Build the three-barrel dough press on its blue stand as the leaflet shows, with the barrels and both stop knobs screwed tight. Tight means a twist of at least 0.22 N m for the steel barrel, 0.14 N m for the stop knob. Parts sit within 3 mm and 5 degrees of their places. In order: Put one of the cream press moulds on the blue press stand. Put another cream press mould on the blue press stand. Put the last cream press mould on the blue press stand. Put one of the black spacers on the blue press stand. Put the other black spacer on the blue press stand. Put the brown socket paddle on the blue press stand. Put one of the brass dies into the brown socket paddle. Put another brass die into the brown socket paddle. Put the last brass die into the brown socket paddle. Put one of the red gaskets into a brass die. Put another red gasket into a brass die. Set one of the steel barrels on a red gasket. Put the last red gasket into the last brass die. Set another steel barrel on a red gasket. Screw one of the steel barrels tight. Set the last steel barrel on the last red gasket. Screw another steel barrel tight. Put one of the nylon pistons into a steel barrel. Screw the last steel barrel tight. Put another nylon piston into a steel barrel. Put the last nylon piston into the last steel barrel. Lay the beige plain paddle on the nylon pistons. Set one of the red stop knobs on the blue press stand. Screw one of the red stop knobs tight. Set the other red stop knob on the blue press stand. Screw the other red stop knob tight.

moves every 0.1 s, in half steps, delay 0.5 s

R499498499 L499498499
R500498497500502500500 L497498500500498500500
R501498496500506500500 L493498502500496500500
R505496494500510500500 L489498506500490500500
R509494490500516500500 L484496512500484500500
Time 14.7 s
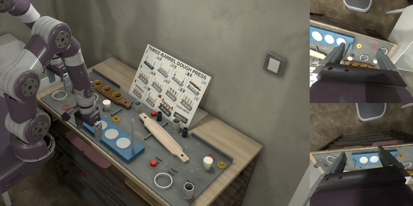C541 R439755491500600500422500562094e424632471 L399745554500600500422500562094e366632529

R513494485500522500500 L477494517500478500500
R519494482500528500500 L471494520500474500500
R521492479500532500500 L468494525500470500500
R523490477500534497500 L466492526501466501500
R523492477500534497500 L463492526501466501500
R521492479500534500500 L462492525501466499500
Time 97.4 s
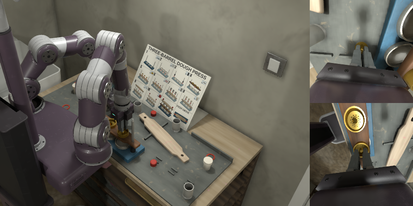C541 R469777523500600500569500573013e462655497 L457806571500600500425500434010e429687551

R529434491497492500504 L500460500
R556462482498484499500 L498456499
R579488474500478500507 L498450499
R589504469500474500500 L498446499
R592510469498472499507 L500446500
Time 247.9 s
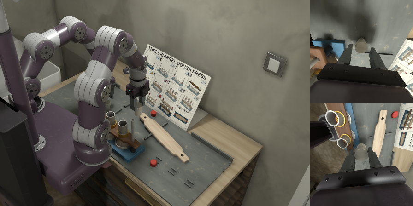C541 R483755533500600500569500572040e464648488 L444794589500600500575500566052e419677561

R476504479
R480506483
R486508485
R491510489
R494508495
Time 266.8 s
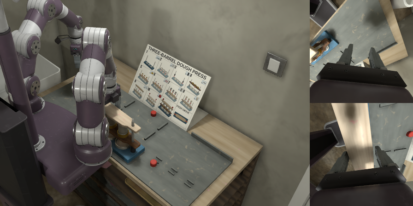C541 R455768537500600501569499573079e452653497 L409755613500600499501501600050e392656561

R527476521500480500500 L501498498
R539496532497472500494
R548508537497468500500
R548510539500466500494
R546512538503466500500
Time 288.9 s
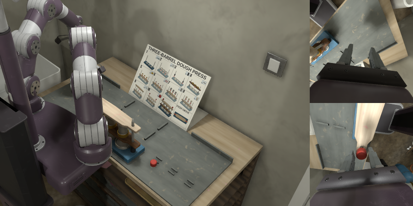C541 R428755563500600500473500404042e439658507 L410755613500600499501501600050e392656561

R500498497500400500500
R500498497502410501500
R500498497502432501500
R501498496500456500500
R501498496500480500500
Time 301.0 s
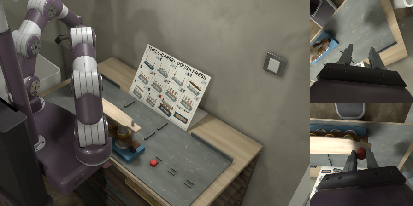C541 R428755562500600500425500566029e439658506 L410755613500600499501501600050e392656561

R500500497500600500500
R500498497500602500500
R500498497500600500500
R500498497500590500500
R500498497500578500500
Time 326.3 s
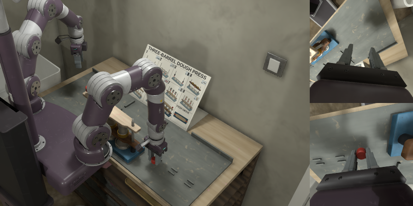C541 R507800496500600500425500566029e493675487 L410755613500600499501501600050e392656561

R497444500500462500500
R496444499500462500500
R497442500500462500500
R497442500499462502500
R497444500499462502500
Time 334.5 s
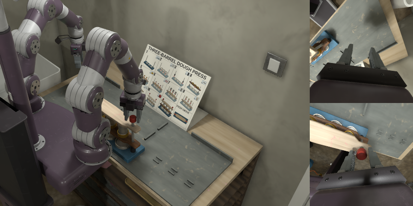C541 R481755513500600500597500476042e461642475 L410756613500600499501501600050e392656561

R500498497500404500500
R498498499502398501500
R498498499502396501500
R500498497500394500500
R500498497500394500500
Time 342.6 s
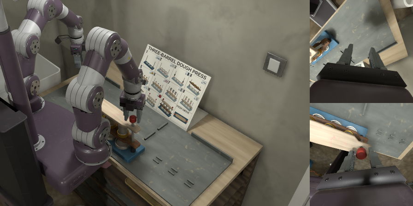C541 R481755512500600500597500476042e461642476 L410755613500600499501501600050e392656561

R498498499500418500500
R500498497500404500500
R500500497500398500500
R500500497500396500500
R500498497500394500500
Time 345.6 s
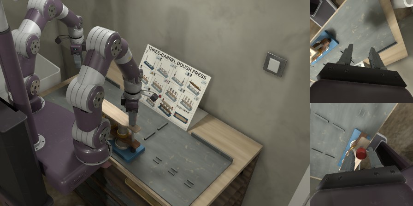C541 R481755512500600500516500401042e461642476 L410755613500600499501501600050e392656561

hold
hold
R500498497502500501483
hold
R498498499500500500500
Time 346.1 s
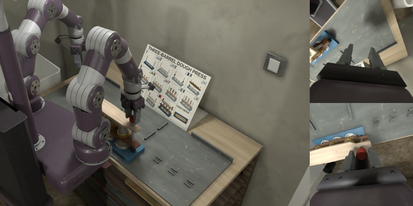C541 R481755513500600500572500430042e461642476 L410755613500600499501501600050e392656561

hold
R498498499500502500500
R498498499500512500500
R498498499500526500500
R498498499500548500500
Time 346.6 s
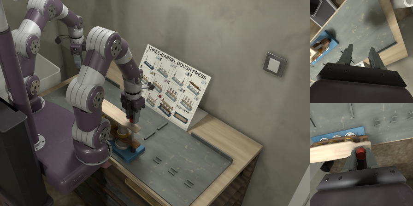C541 R481755512500600500572500431029e461642476 L410755613500600499501501600050e392656561

R498498499500568500500
R498500499500586500500
R500498497500596500500
R500498497500600500500
R500498497500600500500
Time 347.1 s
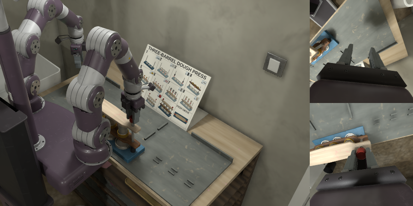C541 R481755512500600500562500421029e461642476 L410755613500600499501501600050e392656561

R500498497500600500500
R500498497500602500500
R500498497500602500500
R500500497500600500500
R500500497500600500500
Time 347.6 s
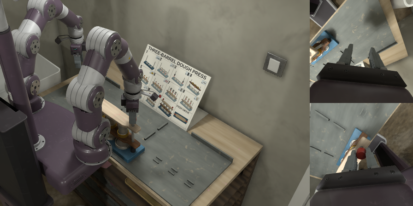C541 R481755512500600500491500400029e461642476 L410755613500600499501501600050e392656561

R498500496500600500500
R498500496499600502500
R498500496499602502500
R498500496500602500500
R498500496500600500500
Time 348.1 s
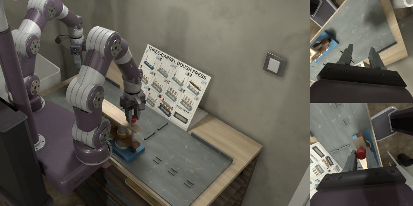C541 R481755512500600500413500450029e461642476 L410755613500600499501501600050e392656561

R498500496500600500500
R497500497500600500500
R497500497500602500500
R497500497500602500500
R497500497500600500500
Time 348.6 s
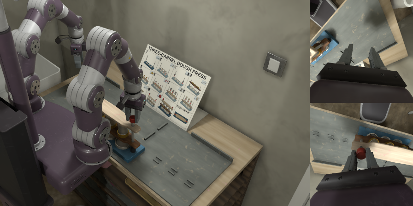C541 R481755512500600500413500550029e461642476 L410755613500600499501501600050e392656561

R497498497500600500500
R497500497500602500500
R497500497500602500500
R497500497500600500500
R497500497500600500500
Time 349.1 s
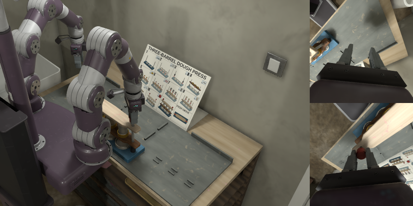C541 R481755512500600500482500598029e461642476 L410755613500600499501501600050e392656561

R498500499500600500500
R498500499500600500500
R498500499500592500500
R498498499500580500500
R498498499500558500500
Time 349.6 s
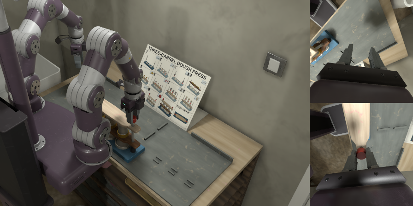C541 R481755512500600500569500572029e461642476 L410755613500600499501501600050e392656561

R498498499500536500500
R498498499500516500500
hold
hold
R498498499502500501514
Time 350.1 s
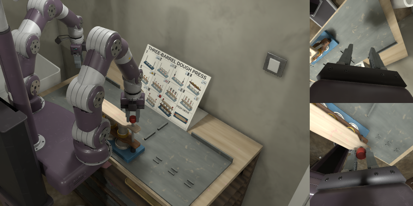C541 R481755512500600500599500487029e461642476 L410755613500600499501501600050e392656561

R498498499502500501513
hold
R498500499500500500500
R500500497500498500500
R500498497500486500500
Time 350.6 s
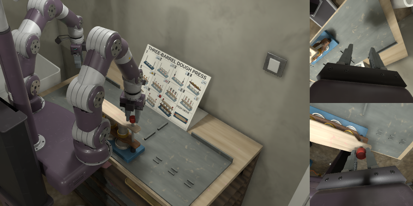C541 R481755512500600500597500477029e461642476 L410755613500600499501501600050e392656561

R500498497500470500500
R500498497500442500500
R500500497500418500500
R498500499500404500500
R498498499500398500500
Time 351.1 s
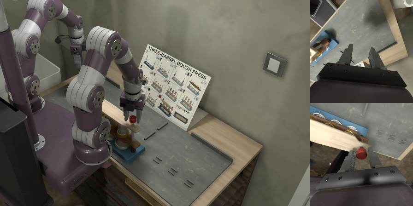C541 R481755512500600500598500478042e461642476 L410755613500600499501501600050e392656561

R500498497502396501500
R500500497502394501500
R500500497500394500500
R500498497500394500500
R500498497500394500500
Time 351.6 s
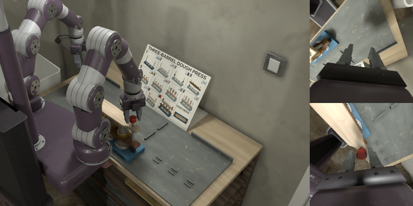C541 R481755512500600500584500554042e461642476 L410755613500600499501501600050e392656561

R500498497500394500500
R500498497500394500500
R498498499500396500500
R498500499500396500500
R500500497500394500500
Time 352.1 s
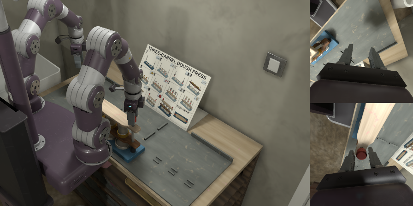C541 R481755512500600500510500599042e461642476 L410755613500600499501501600050e392656561

R500498497500394500500
R500498497500394500500
R500500497500394500500
R500500497500394500500
R500498497500394500500
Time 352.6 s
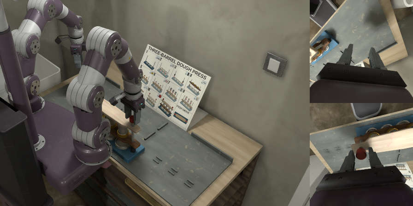C541 R481755512500600500422500563042e461642476 L410755613500600499501501600050e392656561

R498498499500396500500
R498498499500396500500
R501498498500394500500
R501498498500394500500
R500500497501394498500
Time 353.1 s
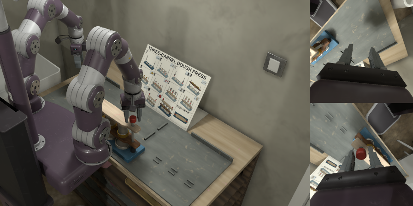C541 R481755512500600500409500458042e461642476 L410755613500600499501501600050e392656561

R500500497501394498500
R500498497500396500500
R498498499500400500500
R498498499502410501500
R500498497500432500500
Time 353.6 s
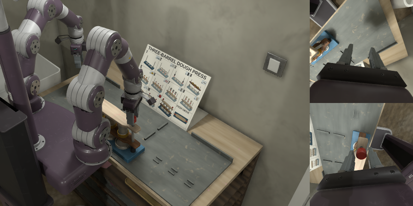C541 R481755512500600499476499403042e461642476 L410755613500600499501501600050e392656561

R500500497500456500500
R500500497500480500500
hold
hold
R498498499500500500483
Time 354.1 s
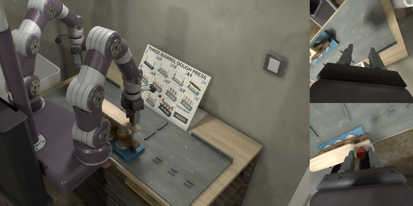C541 R481755512500600500566500425042e461642476 L410755613500600499501501600050e392656561

hold
hold
hold
R498498499500502500500
R498498499500512500500
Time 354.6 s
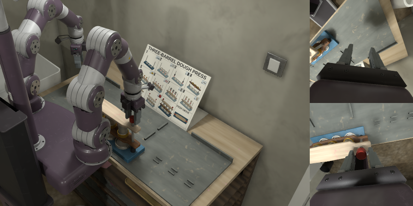C541 R481755512500600500572500431029e461642476 L410755613500600499501501600050e392656561

R498498499500526500500
R500498497500548500500
R500498497500568500500
R500498497500586500500
R500498497501596498500
R500498497501600498500
R500498497500600500500
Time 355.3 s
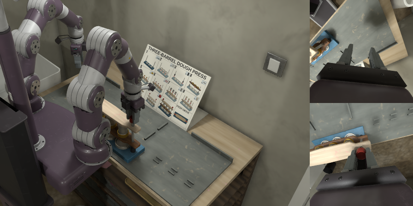C541 R481755512500600500562500421029e461642476 L410755613500600499501501600050e392656561

R500498497500600500500
R500498497500600500500
R500498497500602500500
R500498497500602500500
R500498497500600500500
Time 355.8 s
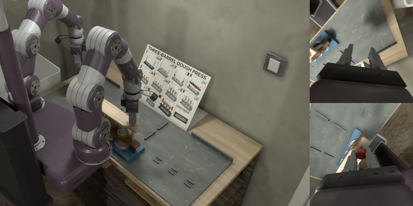C541 R481755512500600500491500400029e461642476 L410755613500600499501501600050e392656561

R500498497500600500500
R498498496500600500500
R498498496500600500500
R498498496500602500500
R498498496500602500500
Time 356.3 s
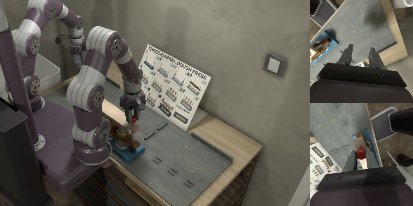C541 R481755512500600500413500450029e461642476 L410755613500600499501501600050e392656561

R498498496500600500500
R498498496500600500500
R497498497500602500500
R497498497500602500500
R497498497500600500500
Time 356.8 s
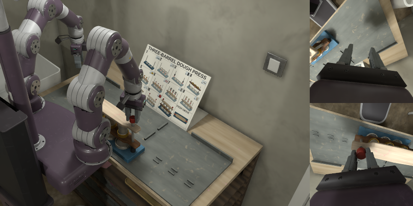C541 R481756512500600500414500550029e461642476 L410755613500600499501501600050e392656561

R497498497500600500500
R497498497500600500500
R497498497500600500500
R497498497500602500500
R498498499500602500500
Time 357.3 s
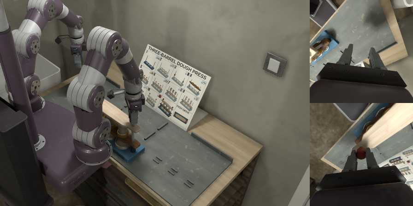C541 R481756512500600500491500600029e461642476 L410755613500600499501501600050e392656561

R498498499500600500500
R498498499500598500500
R498498499500590500500
R498498499500580500500
R498498499500558500500
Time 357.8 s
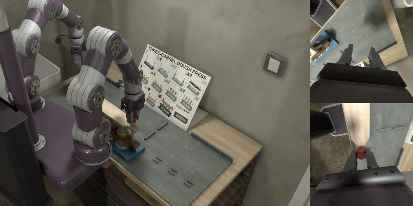C541 R481756512500600500570500572029e461642476 L410755613500600499501501600050e392656561

R498498499500536500500
R498498499500518500500
hold
hold
R498498499502500501514
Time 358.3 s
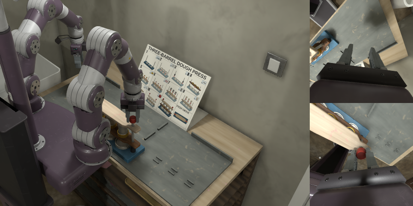C541 R481756512500600500600500493029e461642476 L410755613500600499501501600050e392656561

R498498499502500501513
hold
hold
R500500497500496500500
R500500497500486500500
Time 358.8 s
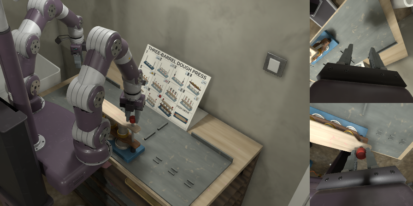C541 R481756512501600500597499476029e461642476 L410755613500600499501501600050e392656561

R500500497500472500500
R500498497500448500500
R500498497500424500500
R498498499500410500500
R498498499500402500500
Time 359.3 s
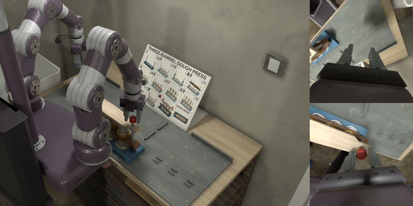C541 R481756512500600501598500480042e461642476 L410755613500600499501501600050e392656561

R500498497500400500500
R500500497500400500500
R500500497500400500500
R498498499500398500500
R498498499500398500500
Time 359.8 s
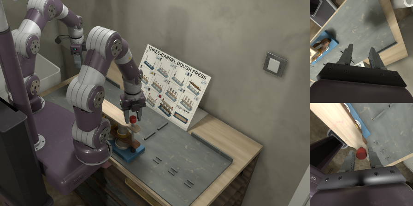C541 R481756512500600500591500541042e461642476 L410755613500600499501501600050e392656561

R500498497500400500500
R500498497500400500500
R500498497500398500500
R500500497500398500500e498506496
R500500497500400500500
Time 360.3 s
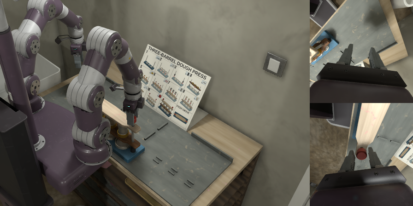C541 R481756512500600500519500598042e461642476 L410755613500600499501501600050e392656561

R498498499500400500500
R498498499500398500500
R501500498500398500500
R501498498500400500500
R500498497498400499500
